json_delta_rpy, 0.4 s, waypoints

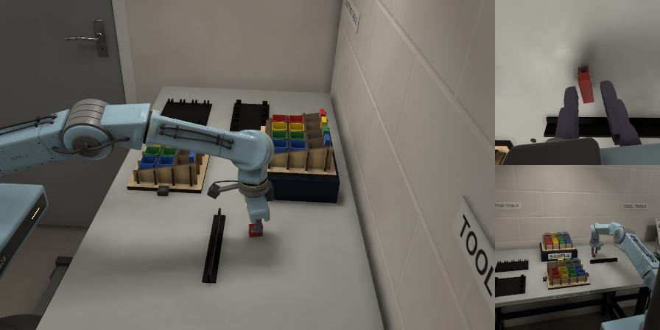R 781 29 41, 8 1 -100, 20 -98 0, 24. Base. Camera 782 -785 731, -2 83 -55, 100 4 2

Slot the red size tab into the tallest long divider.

{"arm": {"position": {"x": 0.5, "y": -3.7, "z": -12.2}, "rotation": {"roll": 0.1, "pitch": -0.3, "yaw": 0.1}}, "base": {"forward": 0.0, "left": 0.1, "turn_left": 0.0}}
